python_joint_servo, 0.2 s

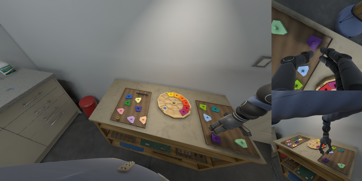R joints 115 65 -128 129 -72 -2 31, 552 -405 85, 0 0 -100, -47 88 0, 17, tips 0 -21 177, 15 19 178, -15 19 178. Torso joints 708. Base. Camera 132 21 707, 67 25 -70, 35 -94 -1
arm.servo_j([2.001, 1.141, -2.237, 2.244, -1.250, -0.032, 0.546])
arm.gripper.move(0.017)
arm.move_thumb(0.000, -0.021, 0.177)
arm.move_index(0.015, 0.019, 0.178)
arm.move_middle(-0.015, 0.019, 0.178)
torso.move(0.708)
base.move(0.000, 0.000, 0.000)

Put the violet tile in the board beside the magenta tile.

arm.servo_j([1.998, 1.181, -2.238, 2.253, -1.267, -0.051, 0.658])
arm.gripper.move(0.018)
arm.move_index(0.015, 0.020, 0.178)
